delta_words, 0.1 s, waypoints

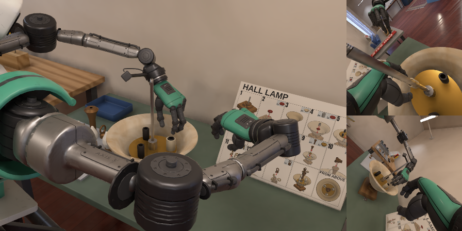R 139 512 825, -10 81 58, -62 -50 60, 28, tips 15 25 124, 24 68 125, 6 69 125, -10 40 66, -21 39 60. L -6 589 1025, 2 100 0, -72 1 69, 40, tips 15 -19 125, 24 -74 126, 6 -74 125, -10 -42 58, -22 -42 53. Base. Camera 1504, 1 47 88, 100 -1 0

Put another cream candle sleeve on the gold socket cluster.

R right 0 ccw 1 open 1t500500500i500500500m500501500r500500500l500500500 L left 34 up 16 away 32 ccw 4 open 2t500501500i500499500m500499500r500503504l501502504 B500500500
